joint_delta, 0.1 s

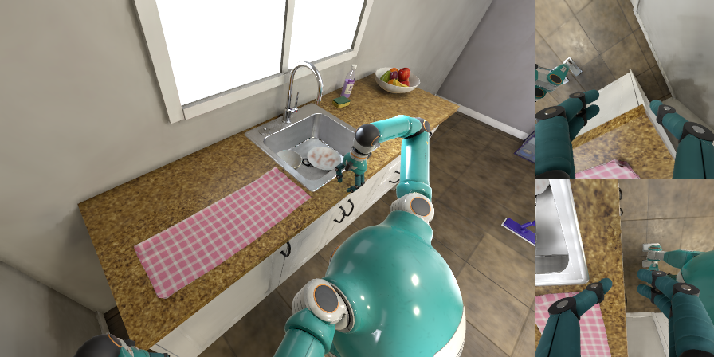R joints 133 85 -60 133 129 -100 -96, 322 -189 1021, 0 0 -100, -100 0 0, 34, tips 0 -26 145, 12 25 147, -12 25 146. L joints 124 138 -89 95 -77 100 41, 272 636 953, 1 -1 -100, 56 83 -1, 70, tips 0 44 146, 12 -43 147, -12 -43 147. Torso joints 355. Camera 60 464 1722, 49 -45 -74, -64 -77 5

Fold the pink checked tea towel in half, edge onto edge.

R500500500500500500500511t500491500i500509500m500509500 L500499500500500500501510t500507500i500493500m500493500
